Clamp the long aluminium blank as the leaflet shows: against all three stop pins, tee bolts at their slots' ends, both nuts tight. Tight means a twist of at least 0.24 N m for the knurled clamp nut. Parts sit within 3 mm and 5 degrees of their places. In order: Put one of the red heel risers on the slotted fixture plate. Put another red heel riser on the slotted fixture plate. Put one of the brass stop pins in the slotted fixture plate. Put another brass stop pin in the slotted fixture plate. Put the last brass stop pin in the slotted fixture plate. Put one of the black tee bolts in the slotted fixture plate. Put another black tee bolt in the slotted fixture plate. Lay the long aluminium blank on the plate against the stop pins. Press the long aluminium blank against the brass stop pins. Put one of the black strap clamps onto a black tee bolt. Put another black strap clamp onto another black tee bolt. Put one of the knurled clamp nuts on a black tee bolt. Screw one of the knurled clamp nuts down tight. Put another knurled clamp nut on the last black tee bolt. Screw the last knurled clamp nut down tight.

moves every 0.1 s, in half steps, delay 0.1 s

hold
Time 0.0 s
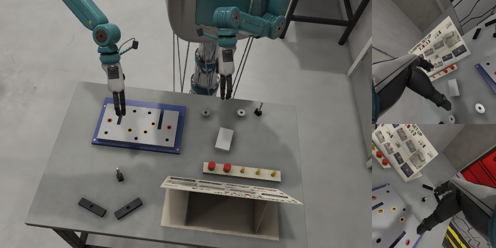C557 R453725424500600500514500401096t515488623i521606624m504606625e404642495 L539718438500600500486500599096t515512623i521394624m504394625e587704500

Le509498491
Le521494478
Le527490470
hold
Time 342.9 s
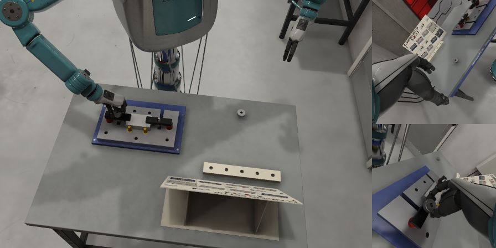C557 R442766438500600500600500496009t500530625i529564625m507545571e373671466 L612728491501600499541500591083t515502625i521405626m504404625e616660580

Rt512504499i491495498
Rt513506499i491495498
Rt513507498i492493498
Rt511509498
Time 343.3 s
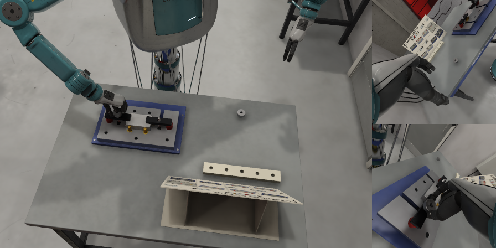C557 R442766438500600500600500496017t511524625i517568626m507545571e373672466 L612728491501600499541500591083t515502625i521405626m504404625e616660580

Rt507500499i496501500
Rt504498500i498503500
Rt503496500i498505500
Rt499497500i501504500
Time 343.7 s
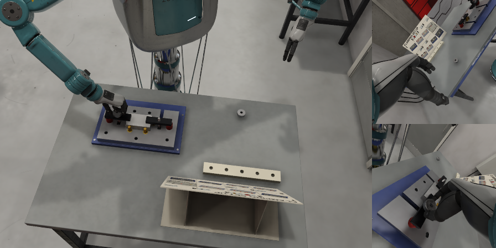C557 R442766438500600500600500496023t516520625i514573626m507545571e373671466 L612728491501600499541500591083t515502625i521405626m504404625e616660580

Rt491499500i509501500
Rt483504500i516496500
Rt481509499i518492499
Rt488510499i511491500
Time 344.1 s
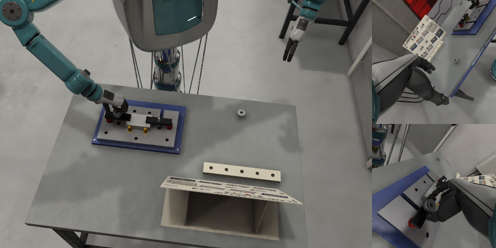C557 R442766438500600500600500496019t500523625i530569626m507545571e373671466 L612728491501600499541500591083t515502625i521405626m504404625e616660580

Rt497510499i502491499
Rt505510500i496490499
Rt508510500i494490498
Rt508505501i495493499
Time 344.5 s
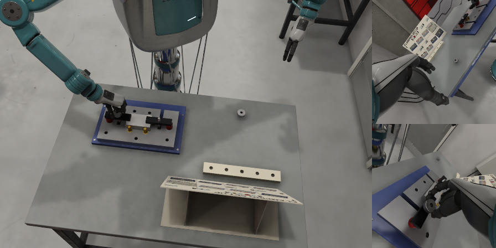C557 R442766438500600500600500496005t497532624i533561625m507545571e373671466 L612728491501600499541500591083t515502625i521405626m504404625e616660580

Rt508504500i494495498
Rt509504500i493495498
Rt511504499i492496497
Rt512504499i491495498
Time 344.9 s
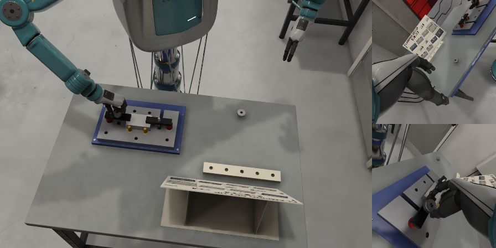C557 R442766438500600500600500497010t501529625i528565626m507545571e373671466 L612728491501600499541500591083t515502625i521405626m504404625e616660580

Rt513505499i491495498
Rt514506498i492494498
Rt513508498i493493498
hold
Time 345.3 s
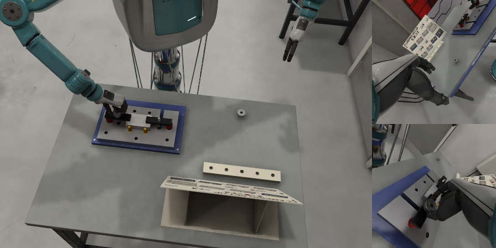C557 R442766438500600500600500497017t510525624i518569626m507545571e373672466 L612728491501600499541500591083t515502625i521405626m504404625e616660580

Rt507498500i497502500
Rt506496500i498505500
Rt504496500i499505500
Rt495498500i505503500
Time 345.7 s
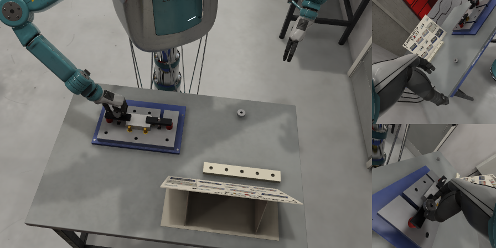C557 R442766438500600500600500496023t516521625i514573626m507545571e373671466 L612728491501600499541500591083t515502625i521405626m504404625e616660580

Rt486502500i514498500
Rt481507500i518493500
Rt484509499i514491500
Rt493510499i505491499
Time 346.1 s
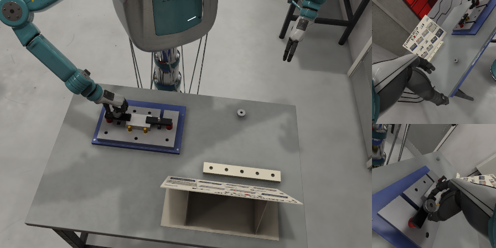C557 R442766438500600500600500496016t497525625i533568626m507545571e373671466 L612728491501600499541500591083t515502625i521405626m504404625e616660580

Rt502511500i498490499
Rt507511500i494490498
Rt509506501
Ri495494498
Rt509504500i494495498
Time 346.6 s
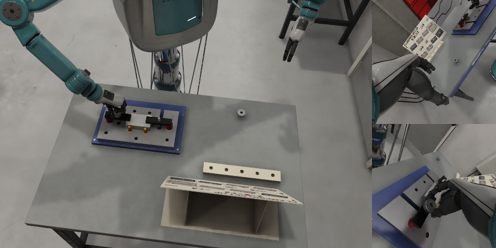C557 R442766438500600500600500496006t498532625i531562626m507545571e373671466 L612728491501600499541500591083t515502625i521405626m504404625e616660580

Rt511503499i493496498
Rt513503499i492496498
Rt514503499i491496498
Rt516504499i491495498
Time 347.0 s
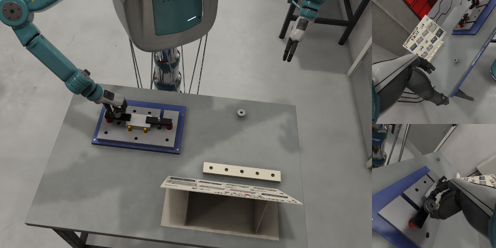C557 R442766438500600500600500497012t501528624i525566626m507545571e373672466 L612728491501600499541500591083t515502625i521405626m504404625e616660580

Rt516506499i492494498
Rt515507499i494492498
Rt510498500i496502500
Rt509495500i498505500
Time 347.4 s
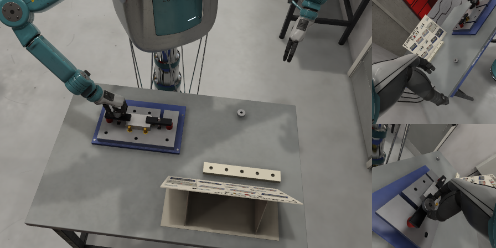C557 R442766437500600500600500497016t510525624i515569625m507545571e373672466 L612728491501600499541500591083t515502625i521405626m504404625e616660580

Rt507494500i498506500
Rt499497500i502504500
Rt489500500i510500500
Rt482505500i517494500
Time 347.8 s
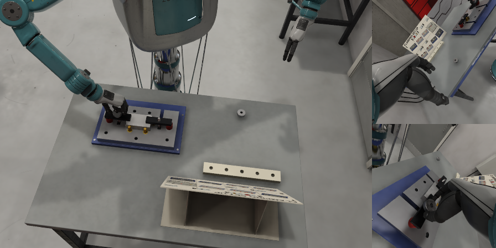C557 R442766438500600500600500496024t512520624i518574626m507545571e373671466 L612728491501600499541500591083t515502625i521405626m504404625e616660580

Rt482509500i517491500
Rt490510500i510491500
Rt499510500i501491499
Rt506511500i495490498
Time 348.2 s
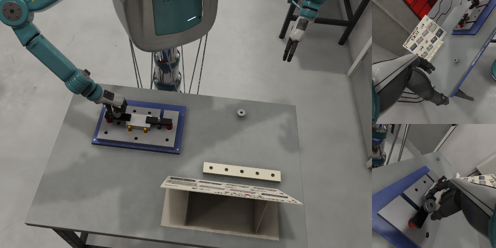C557 R442766438500600500600500496009t495530624i534563626m507545571e373671466 L612728491501600499541500591083t515502625i521405626m504404625e616660580

Rt508510500i494490498
Rt508505500i494493498
Rt509504500i494494498
Rt510504500i493495498
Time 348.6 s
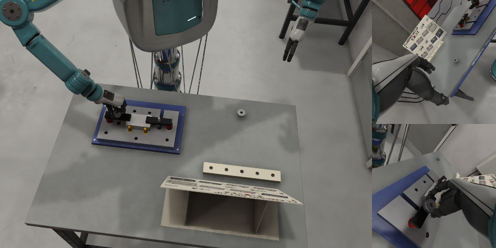C557 R442766438500600500600500496007t498531624i531562626m507545571e373671466 L612728491501600499541500591083t515502625i521405626m504404625e616660580

Rt512503499i492496497
Rt514503499i491496498
Rt515503499i491495498
Rt516504499i491494498
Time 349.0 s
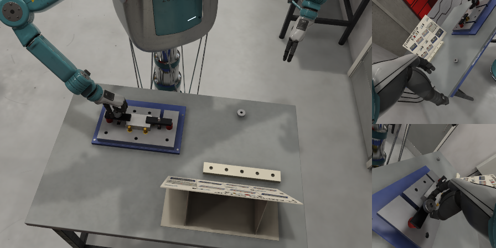C557 R442766438500600501600500497014t503527624i523567626m507545571e373672466 L612728491501600499541500591083t515502625i521405626m504404625e616660580

R498500499t515507499i493493498
hold
Rt509505499i499495499
Rt509498500i499502500
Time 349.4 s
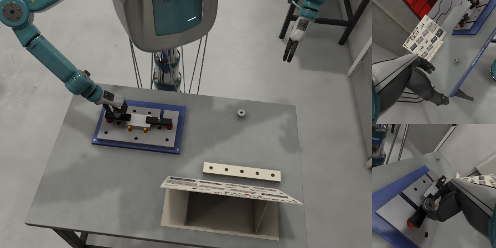C557 R442766437500600500600500497015t508526624i516568625m507545571e373672466 L612728491501600499541500591083t515502625i521405626m504404625e616660580

Rt508494500i498506500
hold
hold
Rt499498501i500501500
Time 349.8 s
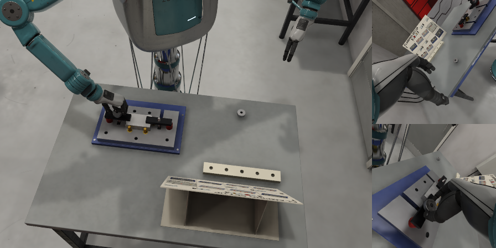C557 R442766438500600500600500496025t516519624i514574625m507545571e373671466 L612728491501600499541500591083t515502625i521405626m504404625e616660580

Ri501500500
Rt500501500i500499500
Rt500501500i501500500m500500502
Rm500499504
Rt500499500
Rt500497500i500502500
hold
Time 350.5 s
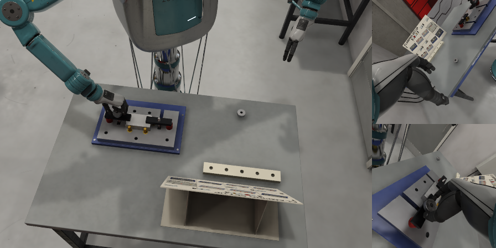C557 R442766438500600500600500496026t515518625i515575625m507544574e373671466 L612728491501600499541500591083t515502625i521405626m504404625e616660580

R500502500i500502500
hold
hold
R498500499
hold
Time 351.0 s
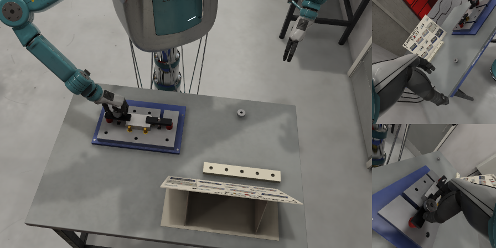C557 R442766438500600500600500496027t515517625i515576625m507544574e373672466 L612728491501600499541500591083t515502625i521405626m504404625e616660580

R500502500
hold
R501502498
R501502498
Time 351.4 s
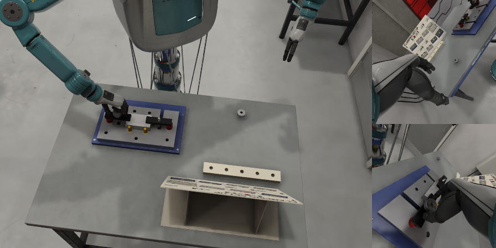C557 R442766438500600500600500496027t515517625i515576625m507544574e373672466 L612728491501600499541500591083t515502625i521405626m504404625e616660580

R500502500
hold
hold
R500502500
hold
